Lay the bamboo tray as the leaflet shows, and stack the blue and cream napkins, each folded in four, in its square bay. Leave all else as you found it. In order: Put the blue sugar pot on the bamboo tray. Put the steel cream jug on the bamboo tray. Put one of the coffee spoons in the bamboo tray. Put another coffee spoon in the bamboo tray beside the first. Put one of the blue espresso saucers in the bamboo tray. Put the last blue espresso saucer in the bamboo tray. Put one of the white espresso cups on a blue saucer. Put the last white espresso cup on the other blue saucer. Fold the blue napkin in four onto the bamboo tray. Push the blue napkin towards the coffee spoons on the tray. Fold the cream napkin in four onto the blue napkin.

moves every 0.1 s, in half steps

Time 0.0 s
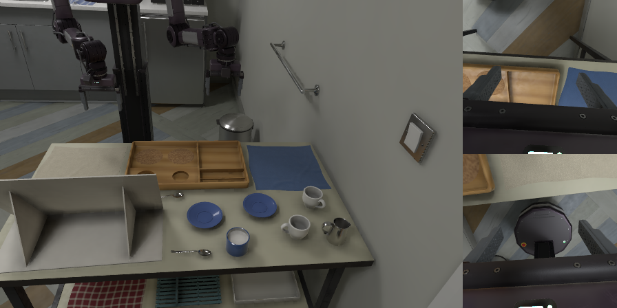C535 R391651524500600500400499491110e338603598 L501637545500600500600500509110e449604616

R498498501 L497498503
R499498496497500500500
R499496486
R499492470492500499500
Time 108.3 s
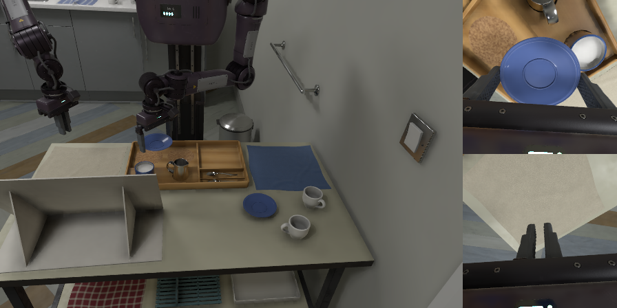C535 R375648478500600499459500409012e333544528 L446661488500600500438500422108e516616544

L463518550
L468522544
L475526536
L480524529
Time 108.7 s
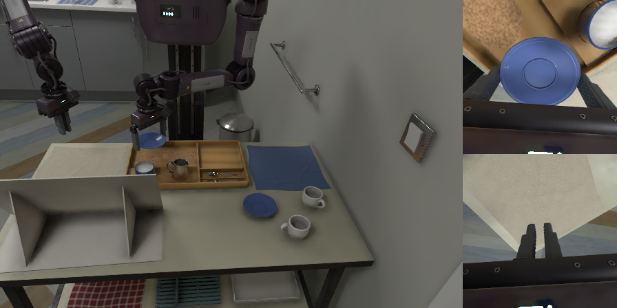C535 R375648478500600499459500409012e333544528 L438667498501600500438501422108e516616544

L483518524
L488512517
L495506509
L499502506
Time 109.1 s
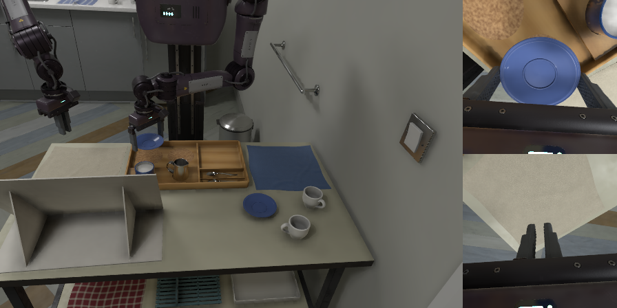C535 R375648478500600499459500409012e333544528 L435670501500600500438500422108e515616543

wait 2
L501498502
hold
L501502502
L500508500
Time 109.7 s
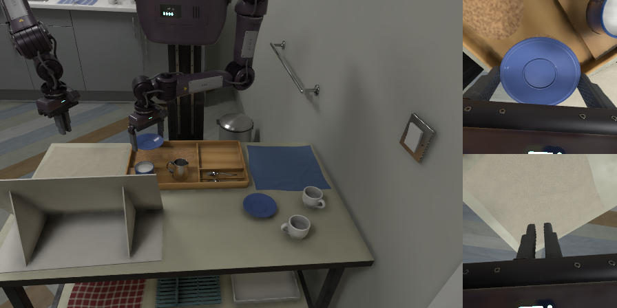C535 R375648478500600499459500409012e333544528 L435670501500600500438500422108e515616543

L500510500
L501508502
L501508502
L501510502
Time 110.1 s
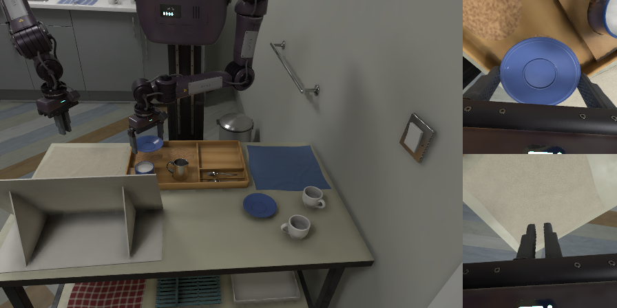C535 R375648478500600499459500409012e333544528 L435672501500600500438500422108e515616543

L501510502
L501508502
L501508502
L501508502
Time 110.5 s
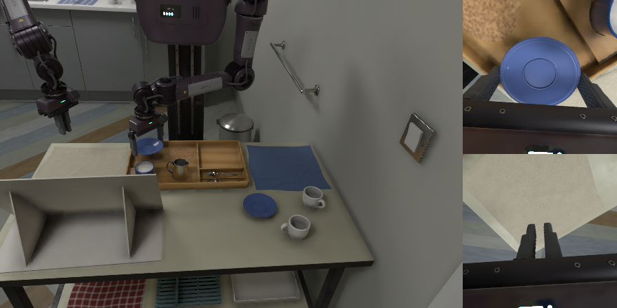C535 R375648478500600499459500409012e333544528 L435675501500600500438500422108e515616542

L503510503
L503510503
L503510503
L501510502
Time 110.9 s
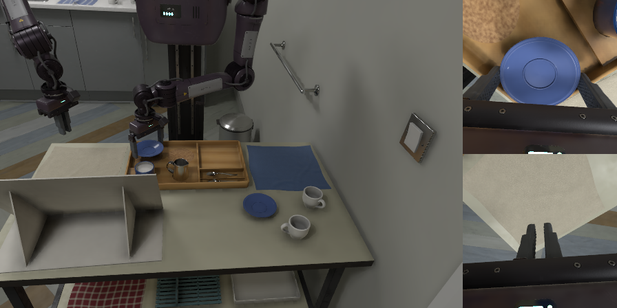C535 R375648478500600499459500409012e333544528 L435678501500600500438500422108e515616542

L501510502
L503508503
L503508503
L501508502
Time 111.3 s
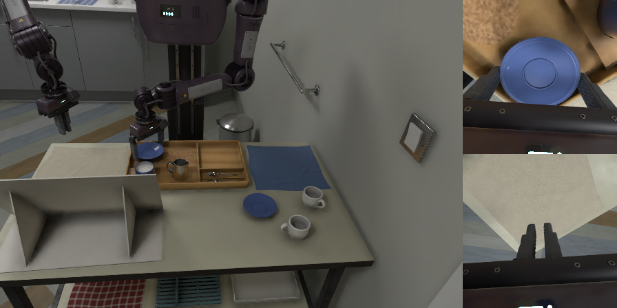C535 R375648478500600499459500409012e333544528 L435680501500600500438500422108e515616542

L501506502
L501506502
L503504500
L501502502
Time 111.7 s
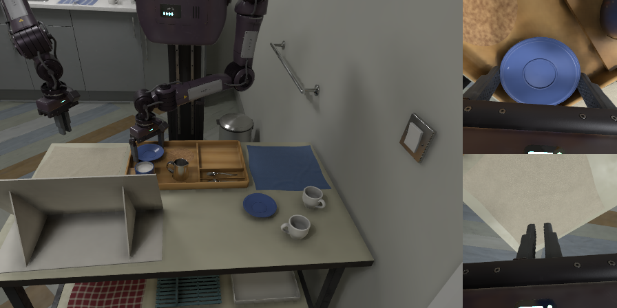C535 R375648478500600499459500409012e333544528 L435682501500600500438500422108e515616541

L501502502
L501504502
L501504502
L503502503
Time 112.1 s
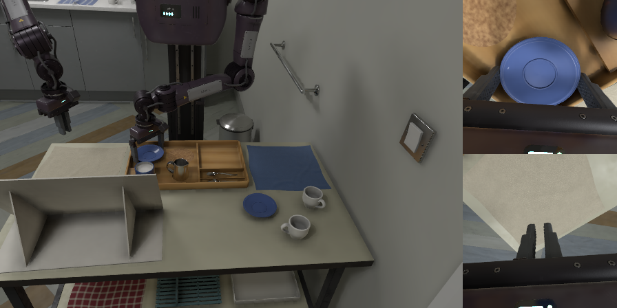C535 R375648478500600499459500409012e333544528 L435683501500600500438500422108e515616541

L501498502
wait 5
L503500503500500500514
hold
hold
hold
hold
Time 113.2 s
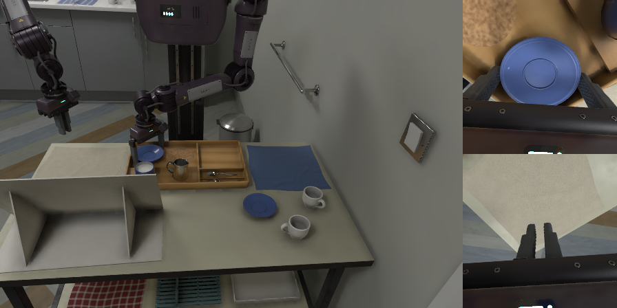C535 R375648478500600499459500409012e333544528 L435683501500600500438500422110e515616541

hold
L501496502
L501492502
L501490502
L501488502
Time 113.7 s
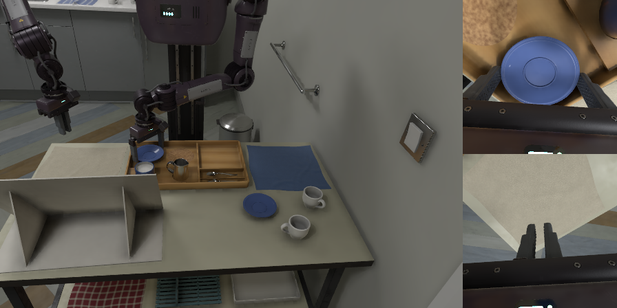C535 R375648478500600499459500409012e333544528 L435681501500600500438500422110e515616541

L501484502
L501482502
L501484502
L501484502
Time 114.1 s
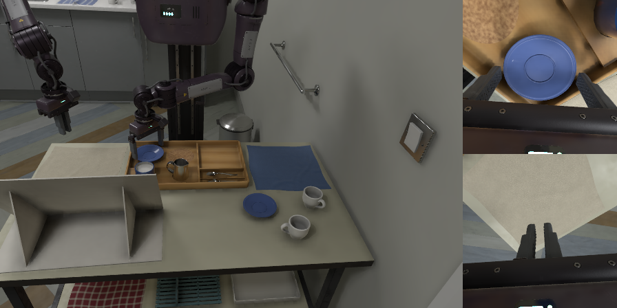C535 R375648478500600499459500409012e333544528 L435678501500600500438500422110e515616542

L501476502
L501466502
L501456502
L504450502
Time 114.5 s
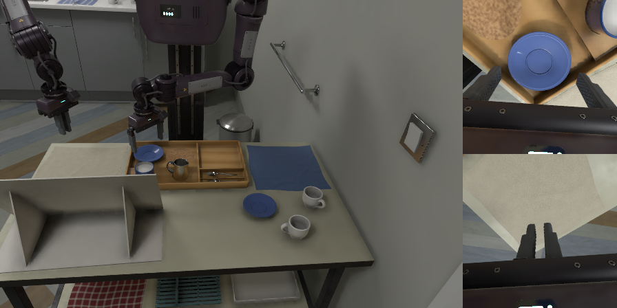C535 R375648478500600499459500409012e333544528 L435670501500600500438500422110e515616543

L515450496
L526456487
L542468479
L555482473
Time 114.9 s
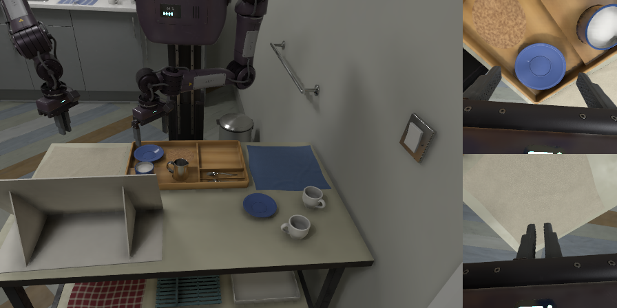C535 R375648478500600499459500409012e333544528 L442661497500600500438500422110e516616546

L565494466
L569500462
L569500462
L572500462
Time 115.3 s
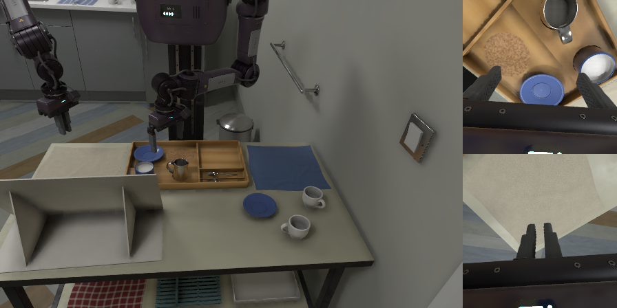C535 R375648478500600499459500409012e333544528 L455661489500600500438500422110e520616551

L572500462
L572500462
L572500462
L569498462
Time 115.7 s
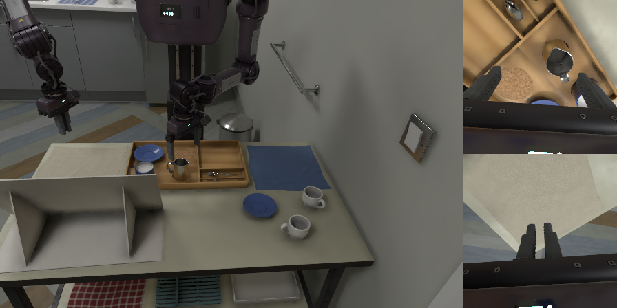C535 R375648478500600499459500409012e333544528 L473661479500600500438500422110e521616554

L569500462
L569502462
L568500460
L568498460
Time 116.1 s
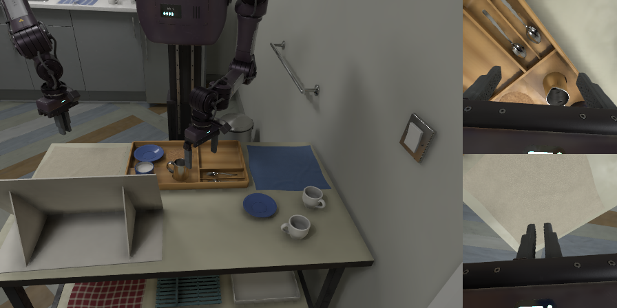C535 R375648478500600499459500409012e333544528 L488662469500600501438500422110e518616554

L569500465
L572502465
L574500461
L570498459
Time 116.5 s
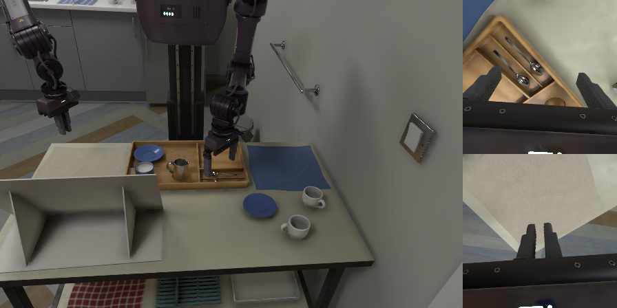C535 R375648478500600499459500409012e333544528 L502662462500600500438500422110e515616550

L568498460
L569498462
L569498465
L569500465
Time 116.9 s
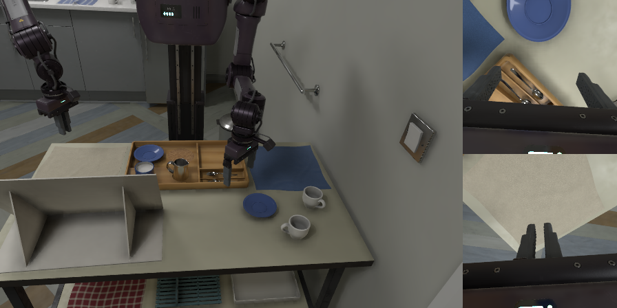C535 R375648478500600499459500409012e333544528 L519662452500600501438500422110e515616541

L565508466
L558520466
L552528469
L544532472
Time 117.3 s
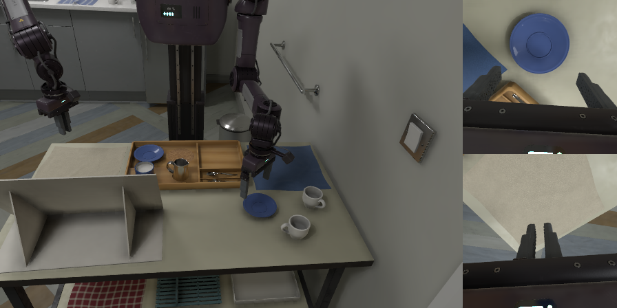C535 R375648478500600499459500409012e333544528 L531667444500600501438501422110e519615533

L538532477
L535530480
L529524485
L521520488
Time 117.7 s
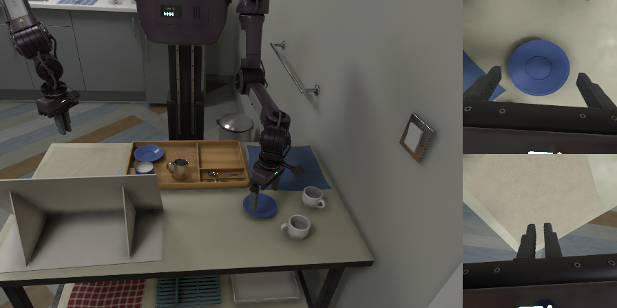C535 R375648478500600499459500409012e333544528 L537673439500600501438501422110e524614527

L515514493
L509506495
L504502499
hold
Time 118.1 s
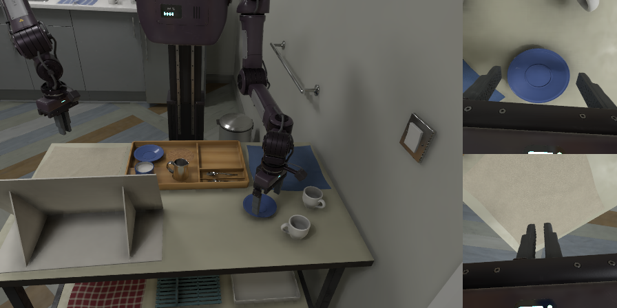C535 R375648478500600499459500409012e333544528 L539675438500600500438500422110e526613526

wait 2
L501500502
L501502502
L503506500
L503508500
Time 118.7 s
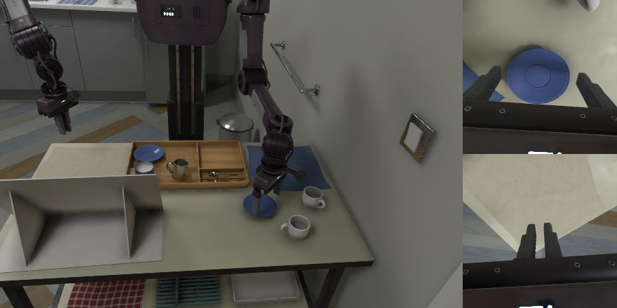C535 R375648478500600499459500409012e333544528 L539676438500600500438500422110e526613526

L503508500
L503508500
L501508502
L501510502
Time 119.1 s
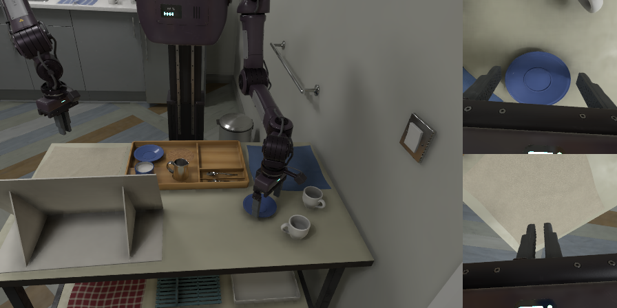C535 R375648478500600499459500409012e333544528 L540678437500600500438501422110e527613525

L501510502
L501508502
L500510503
L500510503
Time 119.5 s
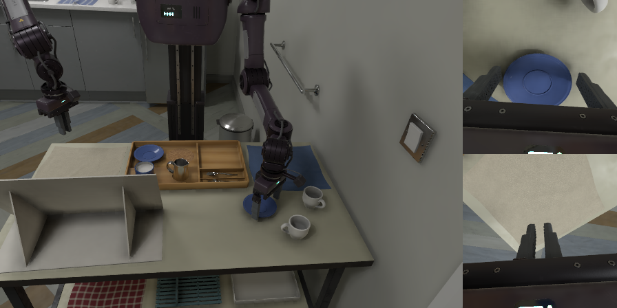C535 R375648478500600499459500409012e333544528 L539681437500600500438501422110e528613525

L500510503
L500510503
L501510504
L501508504
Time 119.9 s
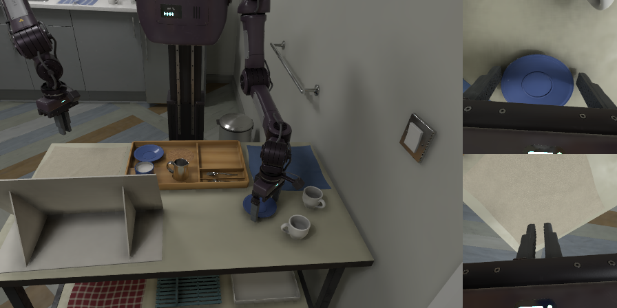C535 R375648478500600499459500409012e333544528 L539683438500600500438500422110e528613525

L498506507
L495502507
L492500509
L492500509
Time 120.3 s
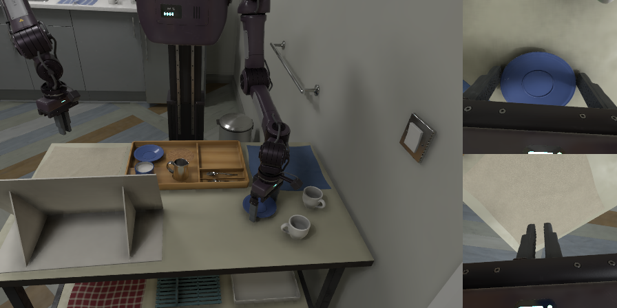C535 R375648478500600499459500409012e333544528 L538684439500600500438500422110e528613526

L492500509
L492500509
L493500508
L495498507
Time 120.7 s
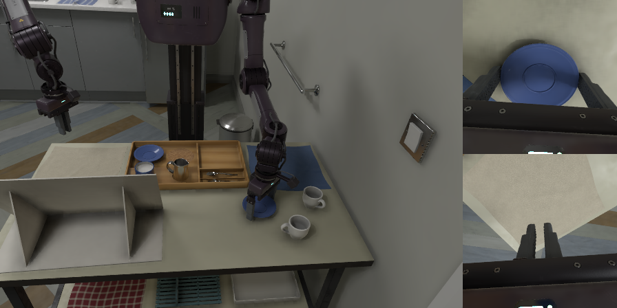C535 R375648478500600499459500409012e333544528 L536684440500600500438500422110e527614528

L495498507
L498500507
L499500506
hold
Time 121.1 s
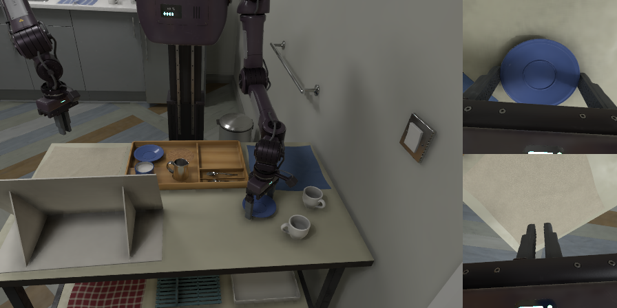C535 R375648478500600499459500409012e333544528 L535684441500600500438500422110e527614529

hold
L501500502500500500494
hold
hold
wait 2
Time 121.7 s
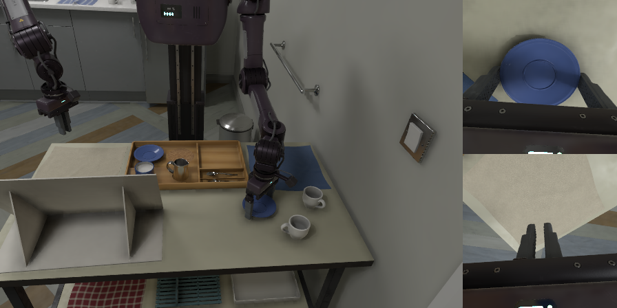C535 R375648478500600499459500409012e333544528 L535684441500600500438501422109e527614529

hold
L501500502498500501504
hold
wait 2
L501494504
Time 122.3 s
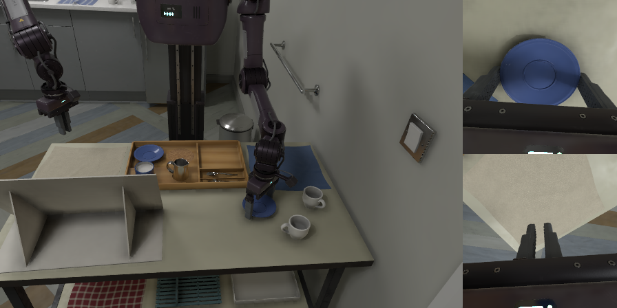C535 R375648478500600499459500409012e333544528 L535684441500600500438500422109e527614529

L501486504
L500472503500500500500
L498462504
L497450505
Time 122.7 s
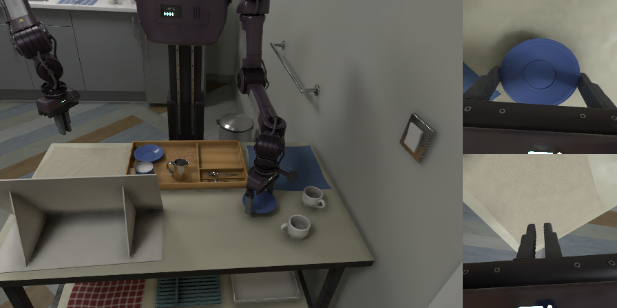C535 R375648478500600499459500409012e333544528 L535679442500600500438500422109e525615530

L496444508
L491446515
L484454525
L475466539
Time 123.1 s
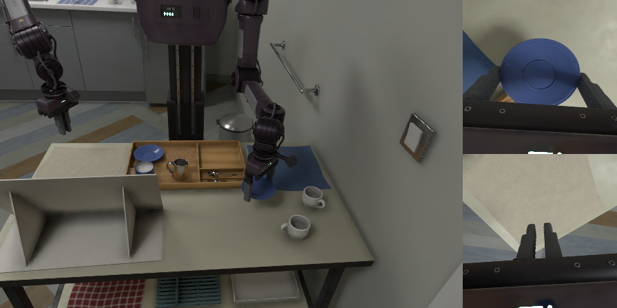C535 R375648478500600499459500409012e333544528 L532668445500600500438500422109e520615533

L466480550e482506548
L461490557
L459496561
L455498562
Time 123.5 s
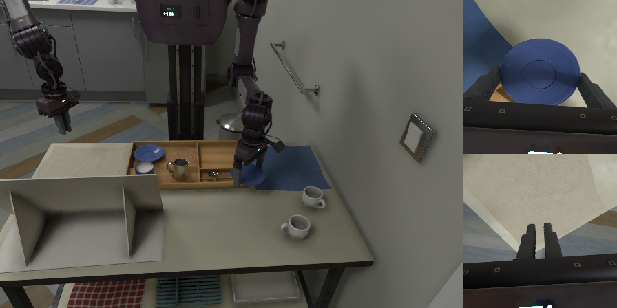C535 R375648478500600499459500409012e333544528 L525665455500600500438500422109e516616546

L454498560
L454498560
L455496562
L456496564
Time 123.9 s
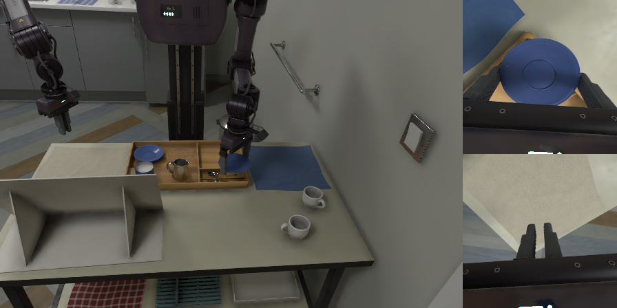C535 R375648478500600499459500409012e333544528 L514664468500600500438500422109e516615560

L455496562
L451498557
L446500551
L443500544
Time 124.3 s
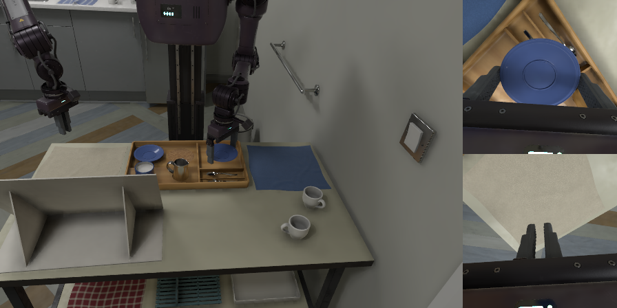C535 R375648478500600499459500409012e333544528 L501664483500600500438500422109e521612570

L440498541
L439498542
L440498543
L439498542
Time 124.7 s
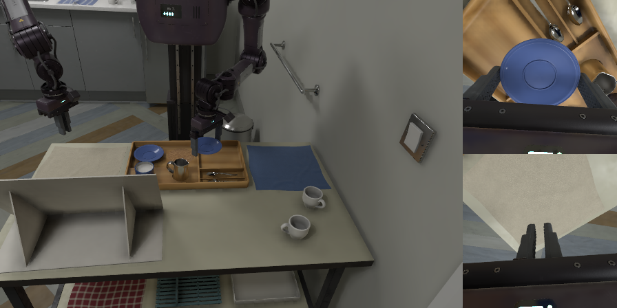C535 R375648478500600499459500409012e333544528 L487664492501600500438500422109e530611571

L437498540
L442502536
L445508534
L452514526
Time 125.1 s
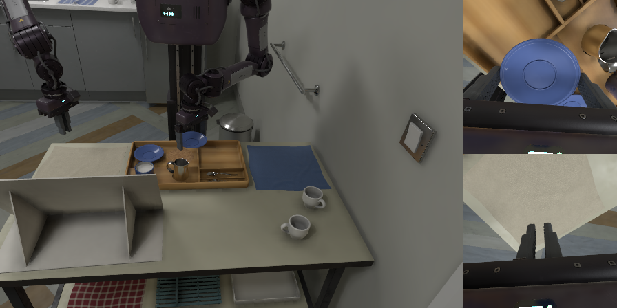C535 R375648478500600499459500409012e333544528 L475664499501600500438500422109e535612566

L458518521
L465518518
L474516516
L483510511
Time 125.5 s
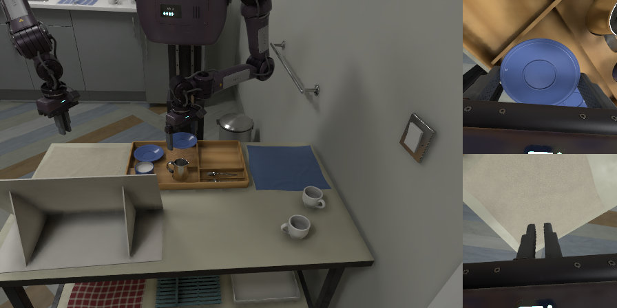C535 R375648478500600499459500409012e333544528 L466668503500600500438500422109e535613560

L491506508
hold
L500498503
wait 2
L501500502
